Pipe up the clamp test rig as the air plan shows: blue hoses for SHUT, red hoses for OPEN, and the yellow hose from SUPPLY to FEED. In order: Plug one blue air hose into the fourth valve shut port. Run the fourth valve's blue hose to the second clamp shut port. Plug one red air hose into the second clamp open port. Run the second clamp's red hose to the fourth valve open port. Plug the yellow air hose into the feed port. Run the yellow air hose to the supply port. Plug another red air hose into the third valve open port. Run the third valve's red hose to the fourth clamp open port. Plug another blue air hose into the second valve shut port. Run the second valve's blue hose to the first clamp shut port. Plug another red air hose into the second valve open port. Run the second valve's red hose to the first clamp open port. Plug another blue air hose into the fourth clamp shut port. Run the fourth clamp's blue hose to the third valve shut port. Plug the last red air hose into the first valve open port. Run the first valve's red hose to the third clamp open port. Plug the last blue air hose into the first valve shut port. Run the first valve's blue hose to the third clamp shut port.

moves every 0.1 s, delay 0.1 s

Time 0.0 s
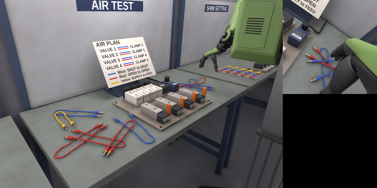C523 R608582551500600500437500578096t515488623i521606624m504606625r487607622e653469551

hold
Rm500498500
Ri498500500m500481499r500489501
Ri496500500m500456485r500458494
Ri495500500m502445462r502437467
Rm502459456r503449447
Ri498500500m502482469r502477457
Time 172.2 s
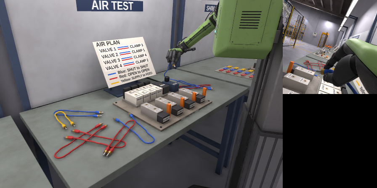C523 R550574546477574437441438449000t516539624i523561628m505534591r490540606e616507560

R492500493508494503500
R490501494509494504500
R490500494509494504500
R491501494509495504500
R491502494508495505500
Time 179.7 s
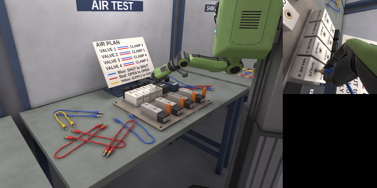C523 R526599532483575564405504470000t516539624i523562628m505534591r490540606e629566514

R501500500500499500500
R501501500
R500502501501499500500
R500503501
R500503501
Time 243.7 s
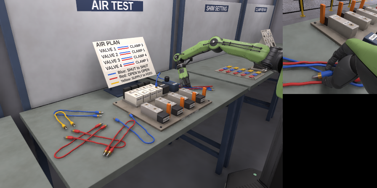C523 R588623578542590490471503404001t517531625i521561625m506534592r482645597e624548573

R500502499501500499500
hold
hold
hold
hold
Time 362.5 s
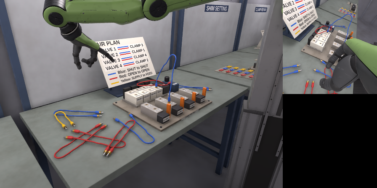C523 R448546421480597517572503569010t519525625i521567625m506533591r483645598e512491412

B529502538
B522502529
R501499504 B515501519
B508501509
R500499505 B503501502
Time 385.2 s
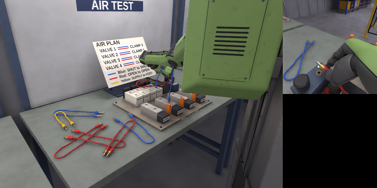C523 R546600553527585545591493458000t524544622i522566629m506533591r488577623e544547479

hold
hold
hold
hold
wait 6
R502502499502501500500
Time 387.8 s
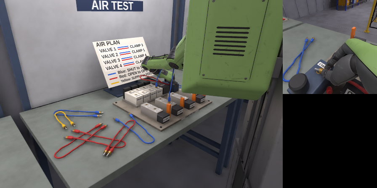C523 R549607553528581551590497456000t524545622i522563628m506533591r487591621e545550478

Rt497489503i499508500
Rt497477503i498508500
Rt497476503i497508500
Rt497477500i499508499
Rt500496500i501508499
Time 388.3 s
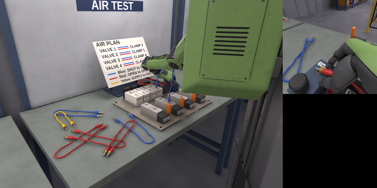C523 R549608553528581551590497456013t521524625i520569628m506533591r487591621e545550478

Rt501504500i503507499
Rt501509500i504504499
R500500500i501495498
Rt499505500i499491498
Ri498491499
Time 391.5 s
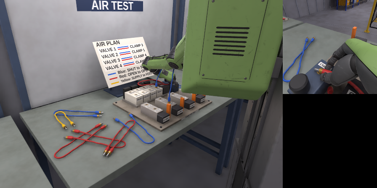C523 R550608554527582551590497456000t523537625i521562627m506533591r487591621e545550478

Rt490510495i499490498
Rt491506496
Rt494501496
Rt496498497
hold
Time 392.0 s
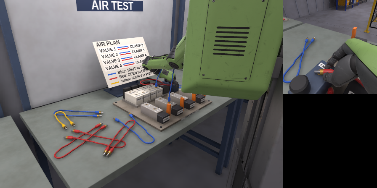C523 R550608554528581551590497456000t518539623i521563628m506533591r487591621e545549478

hold
hold
Rt504501500
Rt508501501i500494499
Rt510500501
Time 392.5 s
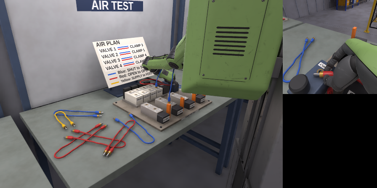C523 R550608553528582551590497456000t517535622i521557626m506533591r487591621e545550478

Rt508501501i500494498
Rt502502501i499494498
Rt496503501
R500499500
R500497500
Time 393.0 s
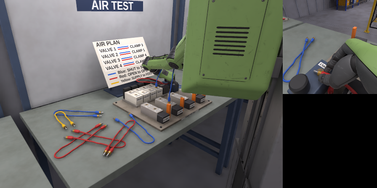C523 R550608554528582551590497456000t525532625i521554626m506533591r487591621e545550478

R500495500501501499500
R500495500
R500497500
hold
hold
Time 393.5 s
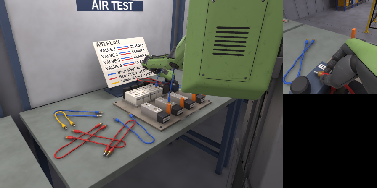C523 R550606554529581551589497455000t522532625i521553626m506533591r487591621e545549478

R500500500
R500503499
R500506499499499501500
R500505499
R500502499500500500500
hold
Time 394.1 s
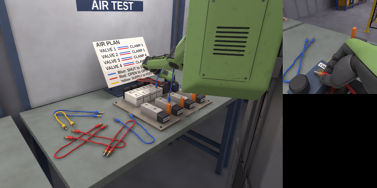C523 R550608553528581551590497456000t522532625i521554626m506533591r487591621e545550478

hold
Rt499494500i500508501
Rt498489499i499508501
Rt497486498
R500500500t496486498i499508500
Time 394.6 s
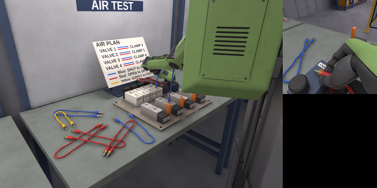C523 R550608553528581551590497456002t522529625i520558626m506533591r487591621e545550478

Rt498495500i500508500
Rt501505501i501508500
Rt502509502i501506501
Rt502508501i502502501
Ri501496501
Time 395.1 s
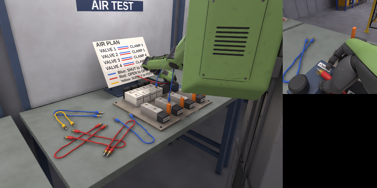C523 R550608553528581551590497456014t520522625i521568626m506533591r487591621e545550478

Rt502506500i500493500
Rt502508499i499495499
Rt503509499
Rt502508499
Rt501503499
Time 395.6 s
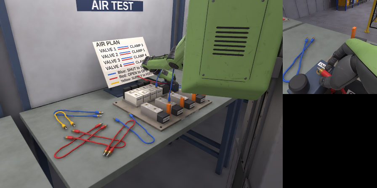C523 R550608553528581551590497456003t522529625i521562626m506533591r487591621e545550478

Rt499496500
Rt497490500
Rt496490501i499500501
R500501500t498496501
R500503499t498498501
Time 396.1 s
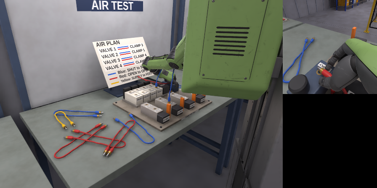C523 R550608553528581551590497456007t522526625i520563627m506533591r487591621e545550478

R499504499499500501500t498501501i500500499
Rt498503500i501502499
Rt497504500i501504500
Rt496504499i501502499
Rt495503499i501500500
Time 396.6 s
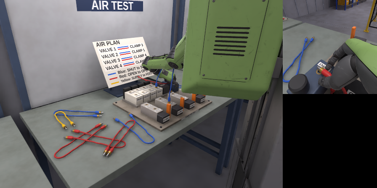C523 R550608553527582551590498456007t523527625i521564626m506533591r487591621e544549478

R502501499t494502499i500498500e500498499
R502494499t492501499e501492499
R501484499t493499499i499498500e501484500
R501475499t501498500e501479500
R501471499t504499501i500501500e502477501
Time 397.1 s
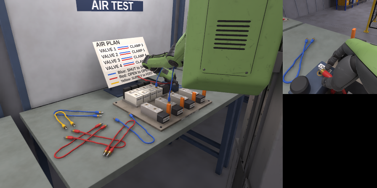C523 R550605553527582550590497456004t516529624i521563626m506533591r487591621e544546478

R500473499t504501501e501477500
R500477499i500502499e501478500
R500478499e501479500
R500480499e500479499
R500487499e499483499
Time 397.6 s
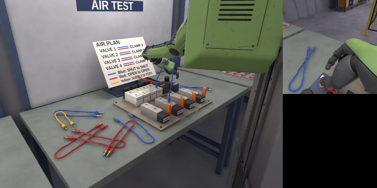C523 R550591553528582550589497456005t519529625i521564626m506533591r487591621e545533478

R500495499
hold
hold
hold
hold
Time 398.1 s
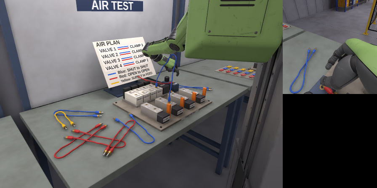C523 R550588553527582550590497456005t520529625i521565625m506533591r487591621e544528478

Rt500496500i500503500r500489500
Rr499486501
Rr498484499
Rr499484497
Rr500484496
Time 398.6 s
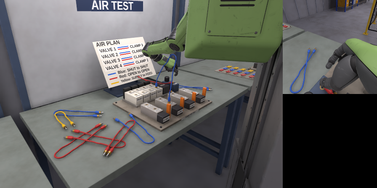C523 R550588553527582550590497456010t519526625i521567625m506533591r486578622e544528478

Rr501485495
Rr502486494
Rr502486493
Rr502487492
Rr502488492
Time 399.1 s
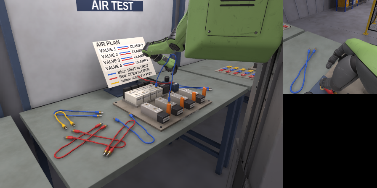C523 R550587553527582550590497456010t519525625i521568625m506533591r488554613e544528478

Rr502489491
Rr501489490
Rr500490490
R497498500500498500500r501493491
R492496501499497500500r501497493
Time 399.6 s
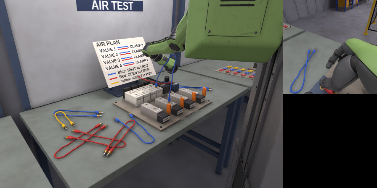C523 R550588553527582550590497456010t519525625i521568625m506533591r490535599e544528478

R488494501499495501500r501499496
R485493501498494501500
R483492500498492501500
R480491500498490501500
R477492499498489501500
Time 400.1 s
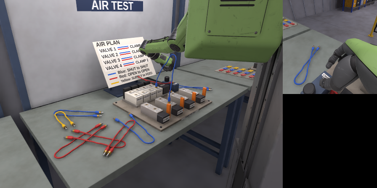C523 R543584554522583551594497465010t519525625i521568625m506533591r491532592e545529477

R475492499497487501500
R475493497497486501500
R475494496497487501500
R476497494497486500500
R477498494497486500500
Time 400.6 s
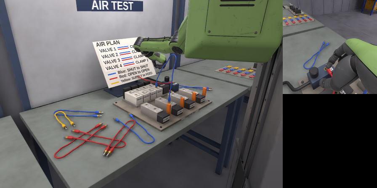C523 R529581552509586550599497488010t519525625i521568625m506533591r491532592e547531476

R478499493498486500500
R478500492498486500500
R478501491498486500500
R479501491498487501500
R480501492498488501500
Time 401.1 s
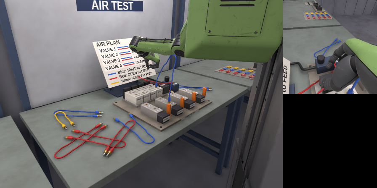C523 R517580548496589546599497515010t519525625i521568625m506533591r491532592e549535474

R482501492498488500500
R484502492498489500500
R485502492499490501500
R487502493499491501500
R489502493499493500500
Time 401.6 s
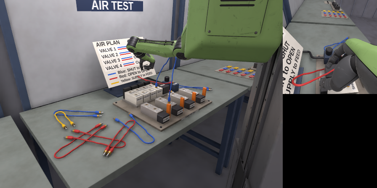C523 R507581543486590541593498536010t519525625i521568625m506533591r491532592e551537472

R491502494499494500500
R492502495499495501500
R493502495499495500500
R494501496500496500500
hold
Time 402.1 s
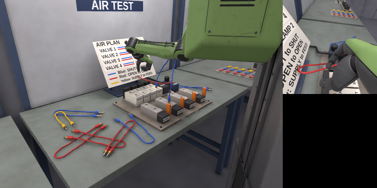C523 R502582540481591538588499547010t519525625i521568625m506533591r491532592e552539471

R499500499500499500500
hold
hold
R500500501499500499500
R499500503498499498500
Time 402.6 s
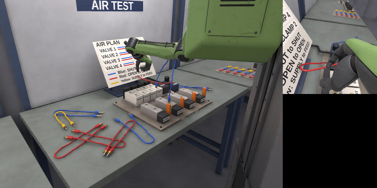C523 R501582539480590537587499549010t519525625i521568625m506533591r491532592e552539470

R499499505497497497500
R498499506496496496500
R498499507495495495500
R498499508494494495500
R498499510494493494500
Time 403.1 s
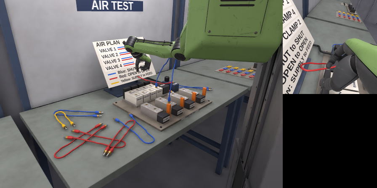C523 R501582542484594530584497554010t519525625i521568625m506533591r491532592e548538471

R498500512493492494500
R498502514493491494500
R498505515493490495500
R501510515495491497500
R503514514498493499500
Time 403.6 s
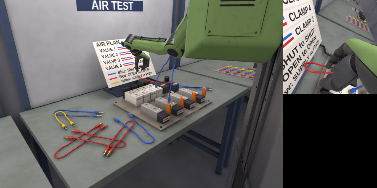C523 R500584548491598515574497567010t519525625i521568625m506533591r491532592e541534473

R505517512500495501500
R505518511502497503500
R503517509504499505500
R501516507505499506500
R500515505504499506500
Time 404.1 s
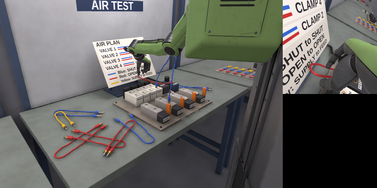C523 R501593555487598515568498573010t519525625i521568625m506533591r491532592e539533474

R500513504503499505500
R500512502503498504500
R500511501502498503500
R501508500501499502500
R500506500501499502500
